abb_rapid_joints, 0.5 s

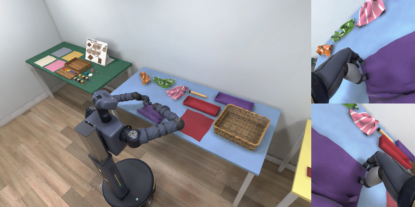R joints 89 38 -102 109 46 -72 86, 564 -121 15, 2 0 -100, 100 -6 2, 13, tips 15 24 124, 15 61 126, 6 43 74, -10 41 66, -22 39 60. L joints 60 33 -64 105 34 -84 60, 582 111 15, 2 0 -100, -100 1 -2, 15, tips 15 -24 124, 15 -66 125, 6 -43 74, -10 -40 66, -21 -39 59. Torso joints 581. Base. Camera -409 -896 1336, 54 49 -69, 59 -80 -10
T_ROB_R: MoveAbsJ [89.0,37.9,-102.0,109.2,45.9,-71.7,85.9], vmax, fine, tool0;
T_ROB_R: g_MoveTo 13.2;
T_ROB_R: Set_thumb [14.7,24.1,124.3];
T_ROB_R: Set_index [15.3,61.5,126.0];
T_ROB_R: Set_middle [6.1,43.2,74.0];
T_ROB_R: Set_ring [-10.0,40.5,66.1];
T_ROB_R: Set_little [-21.6,39.1,60.0];
T_ROB_L: MoveAbsJ [59.7,33.1,-64.4,104.8,33.7,-84.4,60.4], vmax, fine, tool0;
T_ROB_L: g_MoveTo 15.3;
T_ROB_L: Set_thumb [15.1,-24.5,124.4];
T_ROB_L: Set_index [15.4,-66.2,125.2];
T_ROB_L: Set_middle [6.3,-43.4,74.2];
T_ROB_L: Set_ring [-9.9,-40.1,65.9];
T_ROB_L: Set_little [-21.0,-38.9,59.5];
Set_torso [580.6];
Set_base [0.0,0.0,0.0];

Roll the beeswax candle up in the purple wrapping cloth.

T_ROB_R: MoveAbsJ [88.7,37.8,-102.2,109.0,45.5,-71.5,86.0], vmax, fine, tool0;
T_ROB_R: g_MoveTo 0.0;
T_ROB_R: Set_thumb [14.8,32.4,124.5];
T_ROB_R: Set_index [17.0,48.6,125.2];
T_ROB_R: Set_middle [6.0,43.4,74.5];
T_ROB_R: Set_ring [-10.0,40.8,66.1];
T_ROB_R: Set_little [-21.4,39.1,60.0];
T_ROB_L: MoveAbsJ [59.5,33.0,-64.6,104.5,33.3,-84.1,60.5], vmax, fine, tool0;
T_ROB_L: g_MoveTo 3.9;
T_ROB_L: Set_thumb [14.7,-32.5,124.6];
T_ROB_L: Set_index [15.3,-58.2,125.3];
T_ROB_L: Set_middle [6.3,-43.4,74.3];
T_ROB_L: Set_ring [-10.0,-40.0,65.8];
T_ROB_L: Set_little [-20.7,-38.8,59.5];
